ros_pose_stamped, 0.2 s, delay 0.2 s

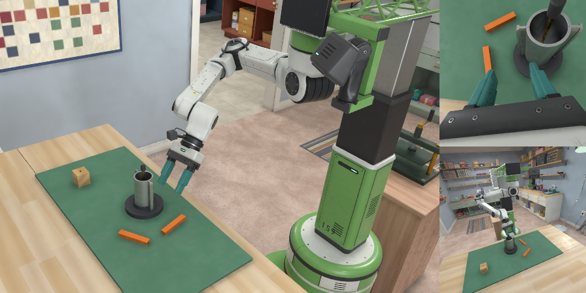R 679 -167 92, 63 15 -76, 23 -97 0, 57. Base. Camera 1248 676 840, -57 -64 -51, -77 63 7
pose: {position: {x: 0.6795, y: -0.1671, z: 0.0920}, orientation: {x: -0.932, y: -0.107, z: -0.345, w: 0.040}}
gripper: {position: 0.0567}
base: {forward: 0.0000, left: 0.0000, turn_left: 0.000}

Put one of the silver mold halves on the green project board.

pose: {position: {x: 0.6900, y: -0.2092, z: 0.0925}, orientation: {x: -0.897, y: -0.017, z: -0.442, w: 0.012}}
gripper: {position: 0.0940}
base: {forward: 0.0000, left: -0.0001, turn_left: 0.000}
